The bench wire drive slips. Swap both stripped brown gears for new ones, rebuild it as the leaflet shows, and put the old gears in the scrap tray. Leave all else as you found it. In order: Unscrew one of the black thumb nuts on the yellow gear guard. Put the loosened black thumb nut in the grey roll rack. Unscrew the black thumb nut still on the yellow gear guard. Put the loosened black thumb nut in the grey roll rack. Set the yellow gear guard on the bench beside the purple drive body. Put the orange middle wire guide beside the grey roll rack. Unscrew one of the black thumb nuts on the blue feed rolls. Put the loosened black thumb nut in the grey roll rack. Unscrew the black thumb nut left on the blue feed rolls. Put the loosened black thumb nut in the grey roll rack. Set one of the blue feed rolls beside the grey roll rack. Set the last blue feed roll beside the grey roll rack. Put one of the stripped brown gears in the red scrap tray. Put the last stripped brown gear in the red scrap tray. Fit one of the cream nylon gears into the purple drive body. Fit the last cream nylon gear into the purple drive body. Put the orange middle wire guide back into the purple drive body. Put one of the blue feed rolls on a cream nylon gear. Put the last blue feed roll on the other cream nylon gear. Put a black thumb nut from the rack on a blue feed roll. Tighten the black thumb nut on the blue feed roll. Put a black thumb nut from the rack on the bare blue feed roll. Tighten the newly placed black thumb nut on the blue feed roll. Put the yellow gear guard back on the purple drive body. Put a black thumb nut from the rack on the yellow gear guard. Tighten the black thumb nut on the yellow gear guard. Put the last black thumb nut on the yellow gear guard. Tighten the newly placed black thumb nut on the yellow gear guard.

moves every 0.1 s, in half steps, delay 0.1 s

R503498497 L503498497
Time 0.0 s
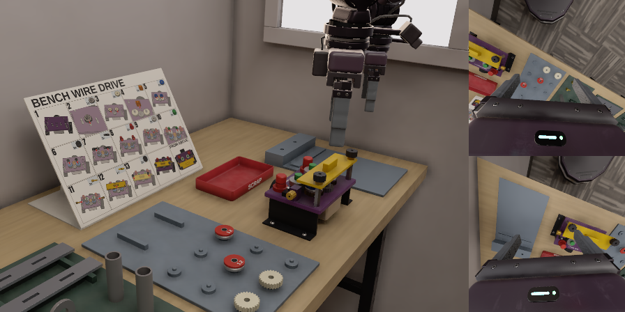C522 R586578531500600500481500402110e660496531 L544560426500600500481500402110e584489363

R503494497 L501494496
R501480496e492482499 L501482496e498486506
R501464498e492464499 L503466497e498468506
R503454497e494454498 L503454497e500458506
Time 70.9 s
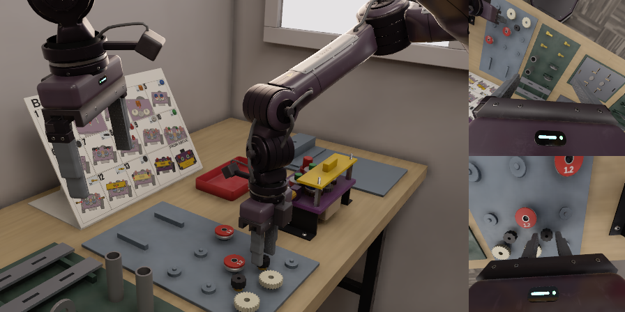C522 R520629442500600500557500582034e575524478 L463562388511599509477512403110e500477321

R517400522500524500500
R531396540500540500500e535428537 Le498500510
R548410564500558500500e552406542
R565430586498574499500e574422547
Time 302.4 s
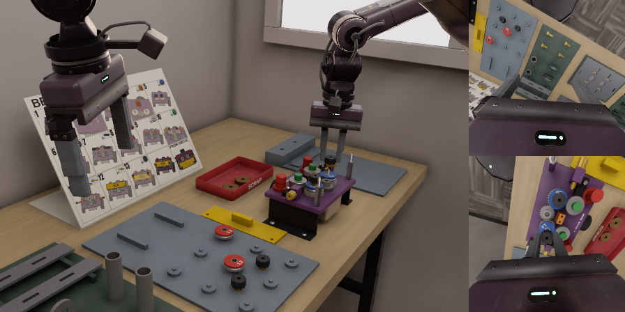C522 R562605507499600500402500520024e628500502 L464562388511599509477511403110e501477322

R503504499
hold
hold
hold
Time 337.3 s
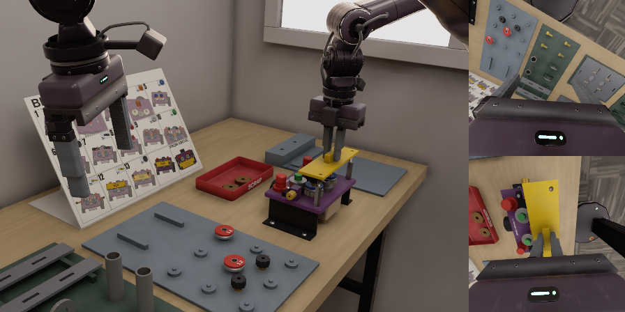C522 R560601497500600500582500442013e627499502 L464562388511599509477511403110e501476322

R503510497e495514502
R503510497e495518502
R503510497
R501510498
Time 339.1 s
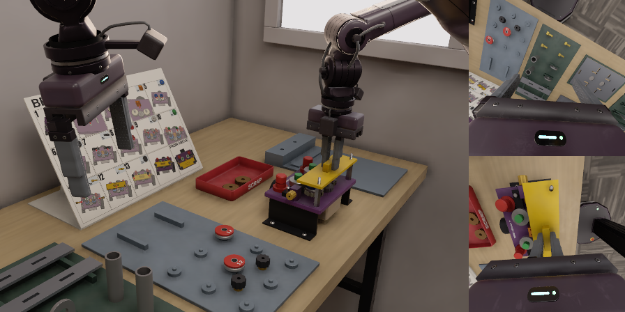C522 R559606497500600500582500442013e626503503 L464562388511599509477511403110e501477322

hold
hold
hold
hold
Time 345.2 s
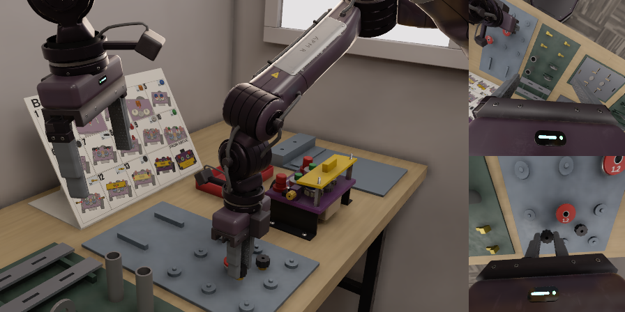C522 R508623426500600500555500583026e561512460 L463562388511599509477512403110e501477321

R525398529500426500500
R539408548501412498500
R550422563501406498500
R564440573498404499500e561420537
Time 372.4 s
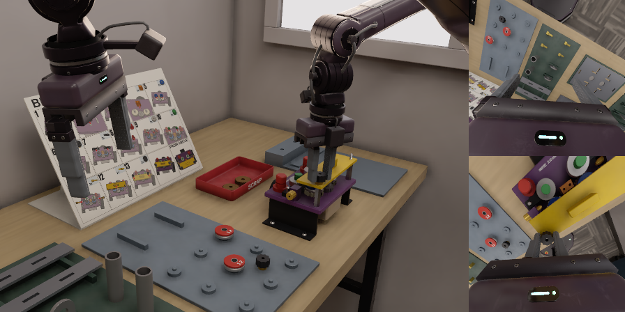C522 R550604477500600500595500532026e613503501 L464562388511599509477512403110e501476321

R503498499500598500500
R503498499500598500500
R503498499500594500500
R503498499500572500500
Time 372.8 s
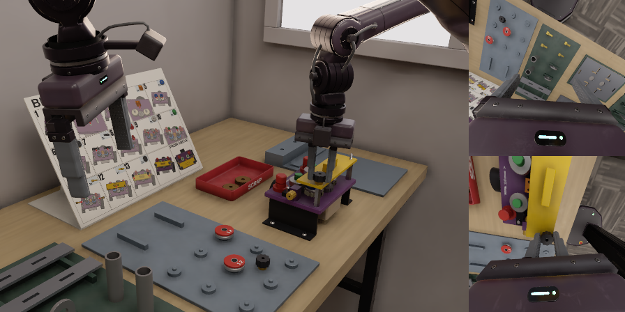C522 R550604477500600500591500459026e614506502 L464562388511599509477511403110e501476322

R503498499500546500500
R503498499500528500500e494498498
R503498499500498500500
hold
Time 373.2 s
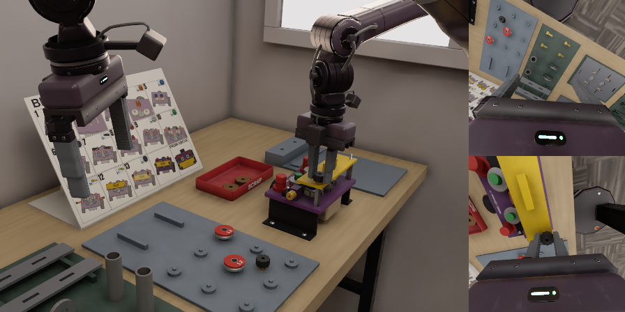C522 R550604477500600500575500433026e615508502 L464562388511599509477511403110e501477322

hold
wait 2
R503498499500498500515
R503498499500498500511
hold
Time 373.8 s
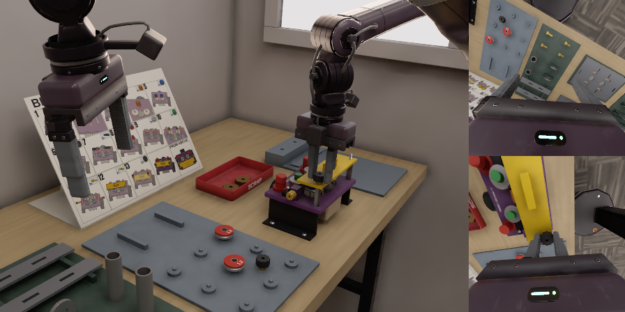C522 R550604477500600500578500437025e615507502 L464562388511599509477511403110e501477322

hold
hold
hold
hold
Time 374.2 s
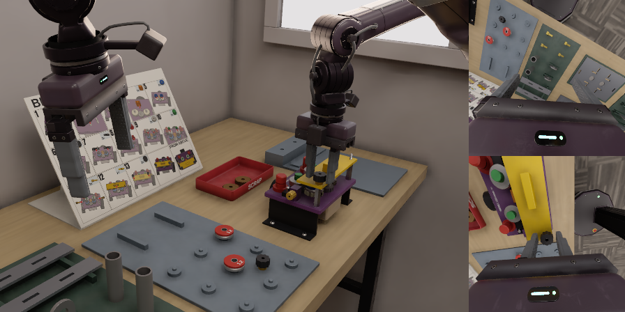C522 R550604477500600500578500437036e615507502 L464562388511599509477511403110e501477322

R500486500
R500468500
R491462486500490500500e485472494
R478464470500478500500e464464488
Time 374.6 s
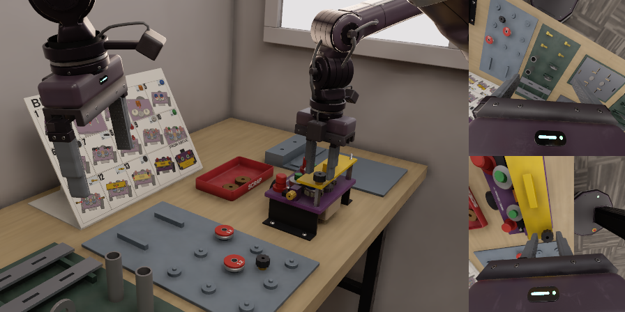C522 R550601477500600500578500437036e615506502 L464562388511599509477511403110e501477322

R455472441500456500500e434470478
R431480414500432500500e403476463
R419498401500414500500e385486448
R417516400500402500500e385494437
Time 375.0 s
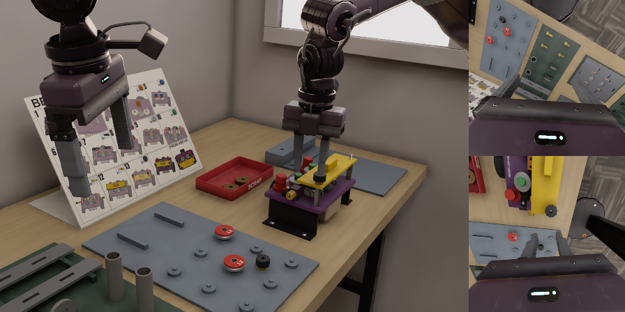C522 R540595465500600500594500467036e602499497 L464562388511599509477511403110e501477322

R431544414500396500500
R444570435499394502500
R463594457499402502500
R481604477499416502500
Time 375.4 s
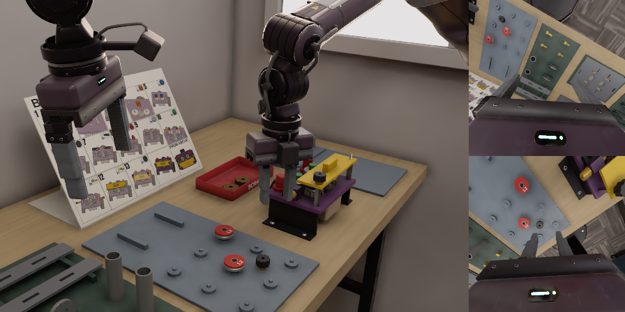C522 R523604446501600500590499544036e579501482 L463562387511599509477512403110e501477322

R493588491499440502500
R500560500501464503500
R504534501501482503500
R506518500499494502500
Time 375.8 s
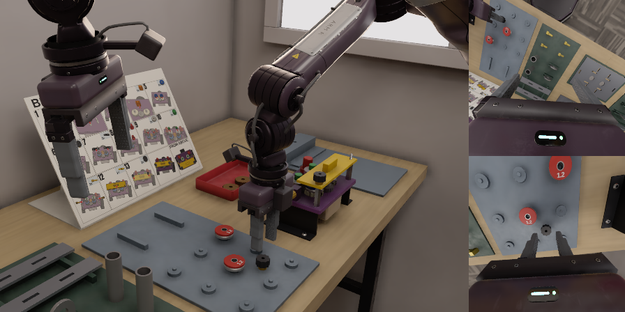C522 R520623443501600500559499581036e571510475 L463562388511599509477511403110e501477322

R504508500
R504504500
R504502500
hold
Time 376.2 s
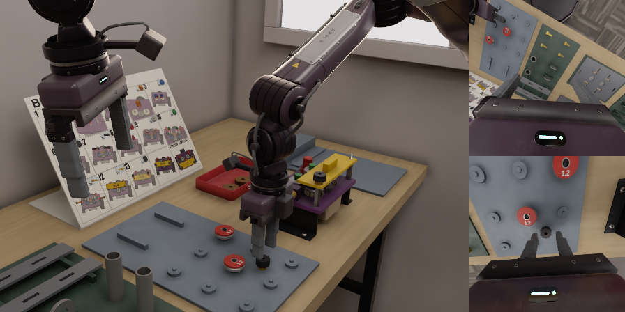C522 R520626442500600500557500582036e571511475 L464562388511599509477512403110e501477321

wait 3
R504498501
hold
R504498501
hold
hold
R501510498
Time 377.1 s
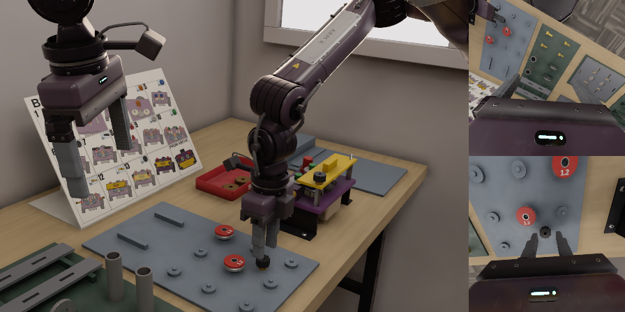C522 R521626443500600500557500582036e571511475 L464562388511599509477512403110e501477322

R500520494
R501524496500502500500
R503522499
R504514500
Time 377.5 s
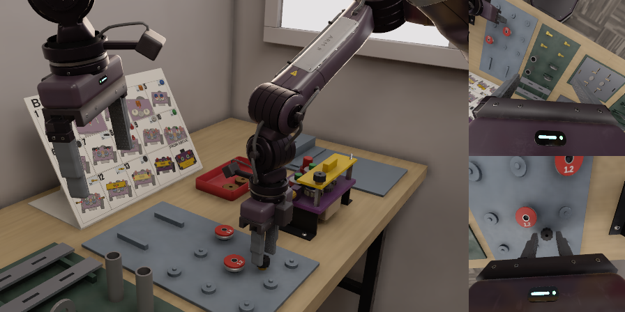C522 R520630442500600500557500582036e570514474 L464562388511599509477512403110e501477322

R504506501
hold
R503498499
hold
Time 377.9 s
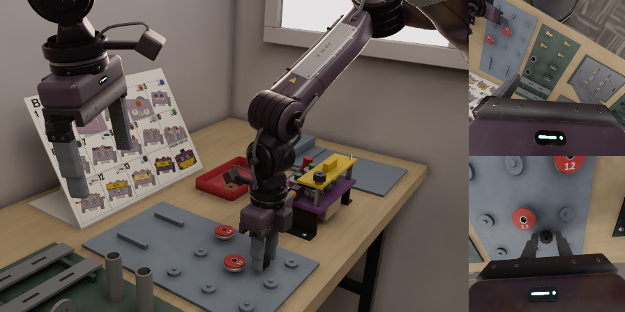C522 R521632442500600500558500582036e570516474 L464562388511599509477512403110e501477322

hold
R504498501500500500484
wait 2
R503500499
hold
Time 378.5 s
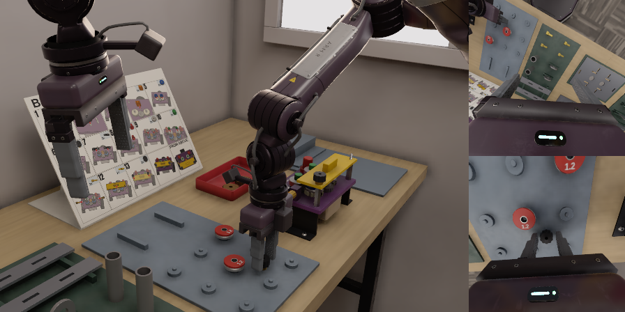C522 R521632442500600500558500582030e570516474 L464562388511599509477512403110e501477322

hold
R502496501
R504482501
R504462501
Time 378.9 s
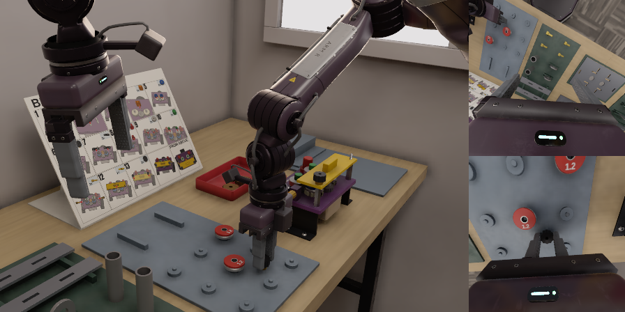C522 R520632442500600500558500582025e569516474 L464562388511599509477512403110e501477322

R506432502500496500500
R510406506500492500500
R514390519500484500500
R523390533500472500500e542420525
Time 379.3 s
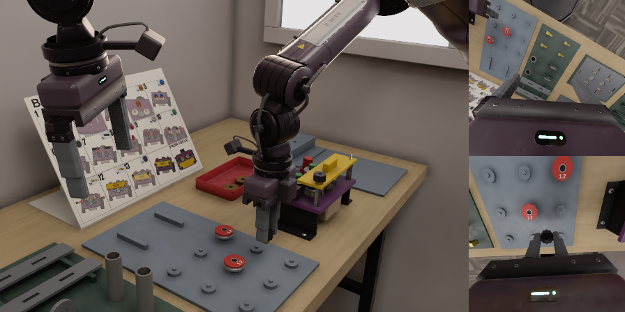C522 R521615443500600500554500584025e573506477 L463562388511599509477512403110e501477322

R545404555500458500500e560422533
R564424573499446497500e578436542
R575444586499432497500e589448542
R577460593500420500500e594472544
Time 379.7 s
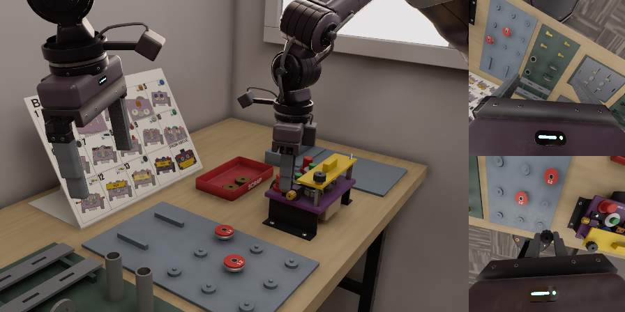C522 R532595456500600500520500598025e587490485 L464562388511599509477512403110e501477322

R576480595500412500500e591488541
R574494596501410498500
R575498599501410498500
R578500602500410500500
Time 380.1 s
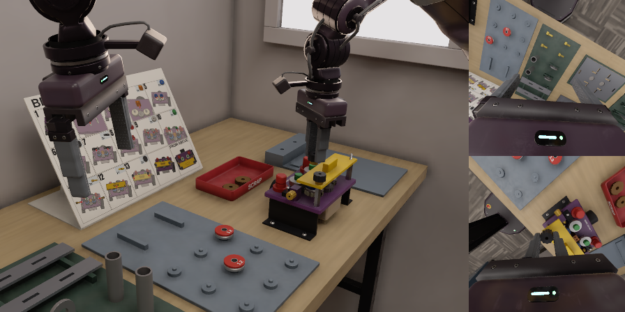C522 R548592478500600500455500589025e609484494 L464562388511599509477511403110e501477322

R578502600500418500500e591520521
R576502595500430500500e589550525
R570500588501444498500e581558519
R564498582503456499500e563552510
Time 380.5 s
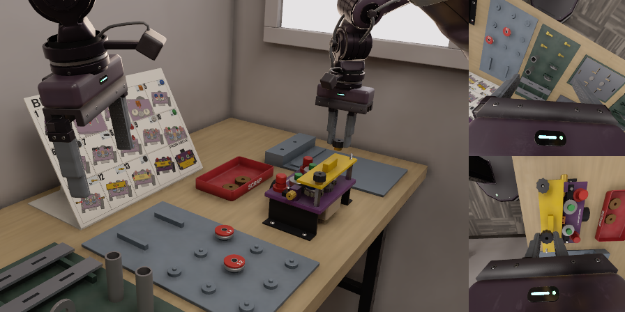C522 R565592500499600499413500549025e630489499 L464562388511599509477512403110e501477322

R550498563503470499500e545540505
R536498540501482498500
R519502518
R507504505502498501500
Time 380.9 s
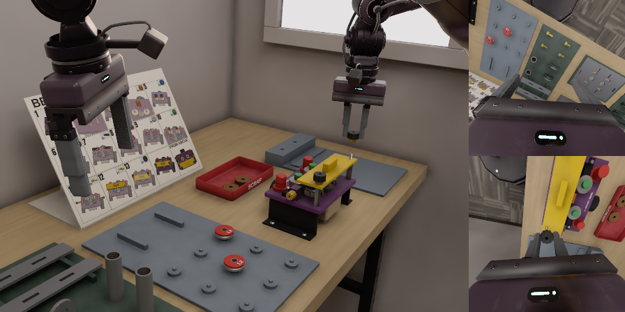C522 R575592512500600499405501531025e643498500 L464562388511599509477511403110e501477322

R503504499
hold
R501500498
hold
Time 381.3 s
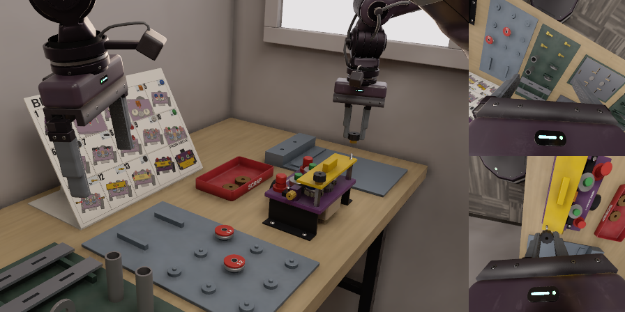C522 R575593513500600500405500531025e644499500 L464562388511599509477511403110e501477322

hold
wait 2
R501498496
R500498494
hold
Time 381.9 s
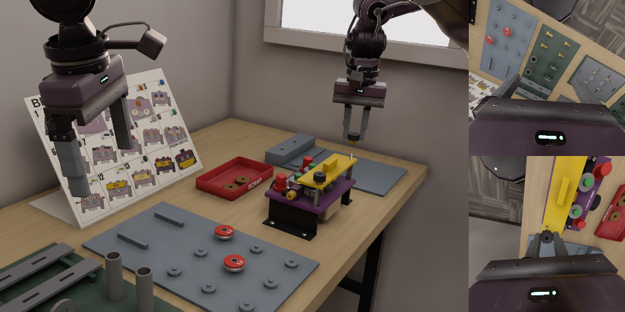C522 R575593512500600500405500531025e644499500 L464562388511599509477511403110e501477322

hold
hold
R503502499
R503506499
R504508500
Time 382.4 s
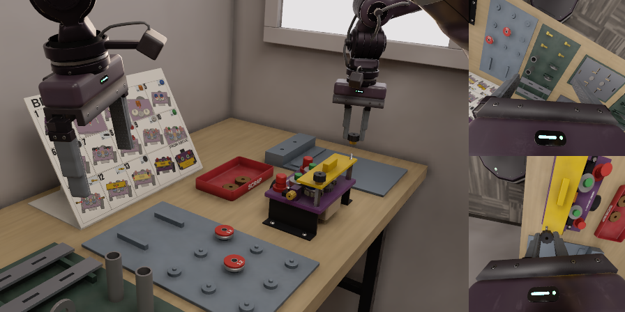C522 R575594512500600500405500531025e644499500 L464562388511599509477511403110e501477322

R503510499
R503510499
R501508498
R499508497e490506503
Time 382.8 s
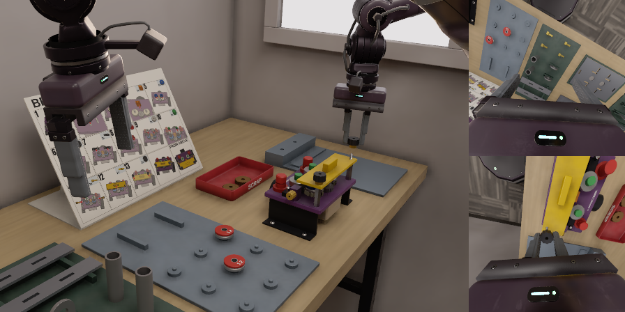C522 R575596513500600500405500531025e643500501 L464562388511599509477511403110e501477322

R501508498e492514503
R503510499
R501510498
R501508498
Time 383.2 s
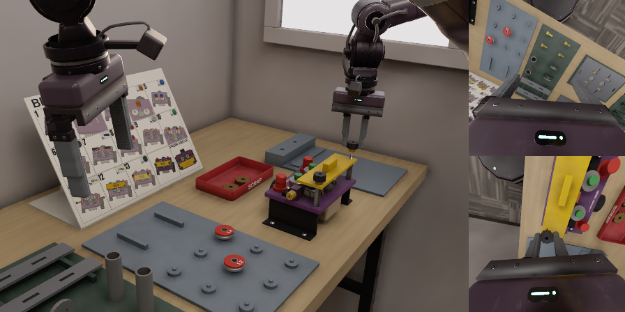C522 R575599513500600500405500531025e643502501 L464562388511599509477511403110e501477322

R501508496
R501510496
R503510497
R503510497
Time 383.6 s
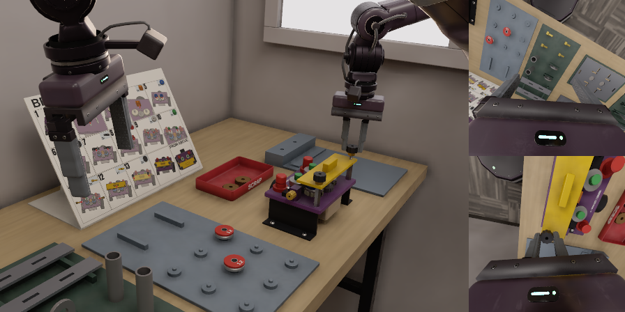C522 R575602512500600500405500531025e642503501 L464562388511599509477511403110e501477322

R501508496
R500506496
hold
hold
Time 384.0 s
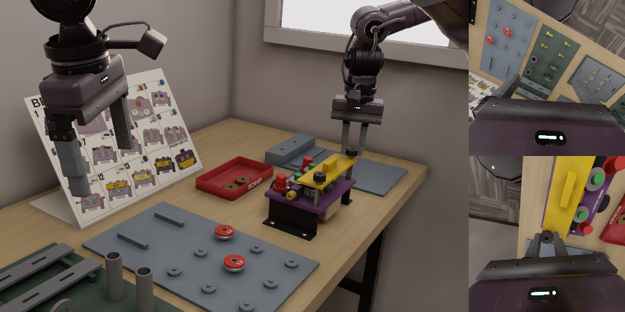C522 R575603513500600500405500531025e642503501 L464562388511599509477511403110e501477322

hold
R501502496500550500500
R501502496500598500500
R501502496500614500500
R501502496500616500500
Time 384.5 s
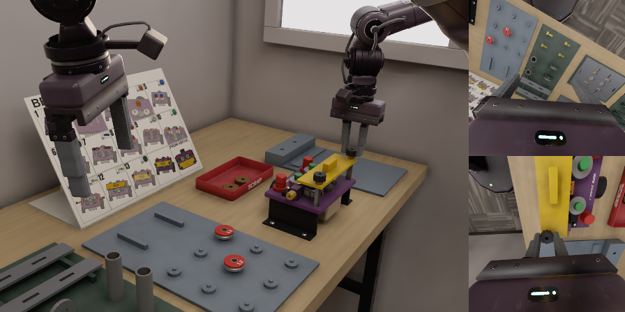C522 R575603512500600500422500563025e642504502 L464562388511599509477511403110e501477322

R501502498500616500500
R499502497499616502500
R501502498499616502500e496504500
R501502498500616500500
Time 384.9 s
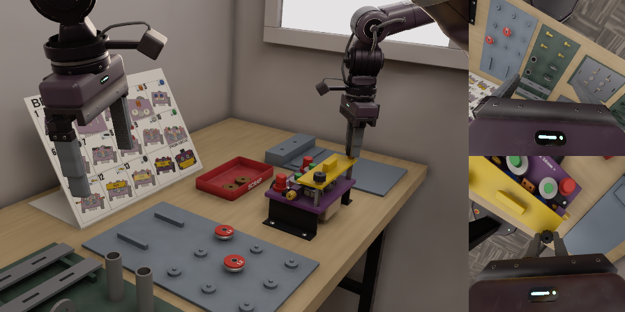C522 R575603512500600500511500599025e643507502 L464562388511599509477511403110e501477322

R500504500500616500500
R500504500500616500500
R500502500500618500500
R499502502500618500500e493502501
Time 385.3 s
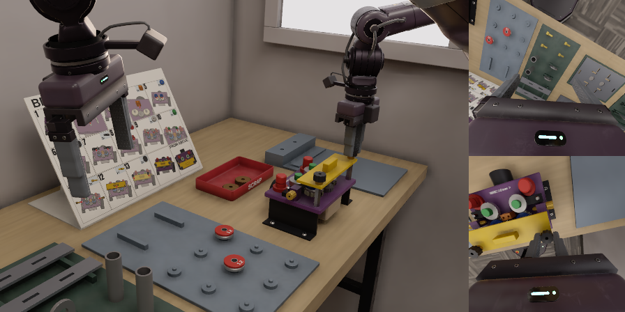C522 R575603512500600500577500564025e644508502 L464562388511599509477511403110e501477322

R499502502500616500500
R501502503502616501500
R501502503502618501500
R502502501500616500500
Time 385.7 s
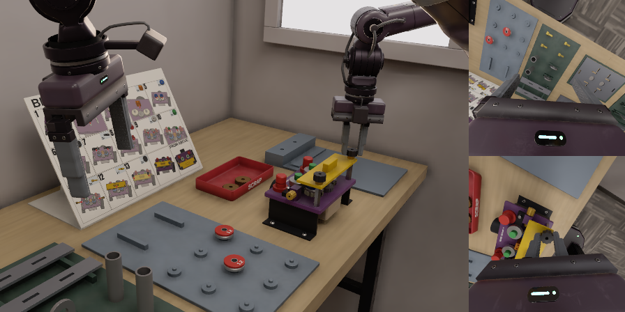C522 R575603512500600500595500469025e644510502 L464562388511599509477511403110e501477322

R502502501500616500500e489502500
R502502501501618498500
R502502501501616498500
R504502501500616500500
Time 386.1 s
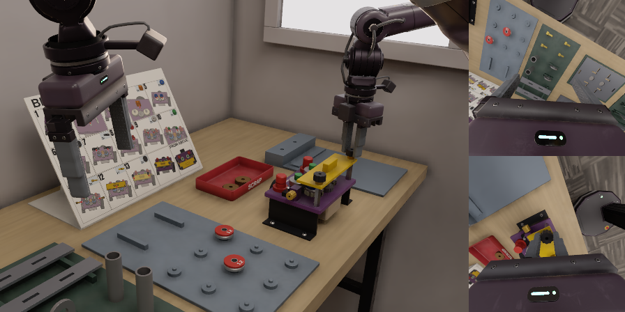C522 R575603512500600500546500411025e644511502 L464562388511599509477511403110e501477322

R504502501500618500500
R504502501500616500500e494500500
R504502500500616500500
R503504499500616500500
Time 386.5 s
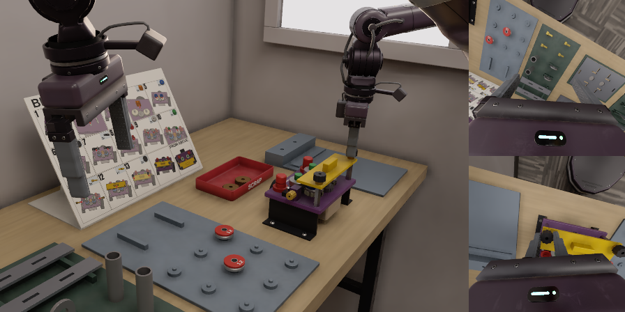C522 R575603512500600500460500408025e644512502 L464562388511599509477511403110e501477322

R503504499500616500500
R503504497500608500500
R503504497500568500500
R503504497500524500500
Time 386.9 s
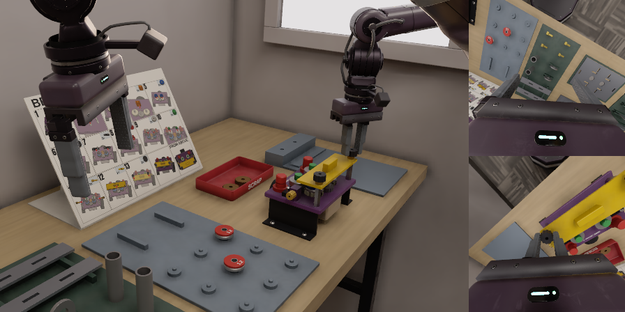C522 R575603513500600500404500471025e645514502 L464562388511599509477511403110e501477322

hold
hold
R501498498
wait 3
R501500496500498500514
